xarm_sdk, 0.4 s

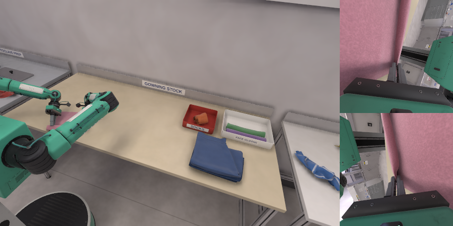R 493 -89 28, -81 -11 -58, 56 16 -81, 4. L 435 111 29, -74 -34 -58, -56 -15 81, 4. Base. Camera -225 -852 901, 76 18 -62, 28 -96 7
right.set_servo_cartesian([492.6, -89.4, 27.9, -125.5, -3.9, 100.5])
right.set_gripper_position(34)
left.set_servo_cartesian([434.5, 111.0, 28.7, 125.5, -4.6, -68.3])
left.set_gripper_position(34)
base.move(0.0, 0.0, 0.0)

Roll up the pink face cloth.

right.set_servo_cartesian([499.5, -87.2, 24.5, -125.3, -3.9, 100.5])
right.set_gripper_position(0)
left.set_servo_cartesian([441.9, 113.6, 25.2, 125.5, -4.6, -68.3])
left.set_gripper_position(51)
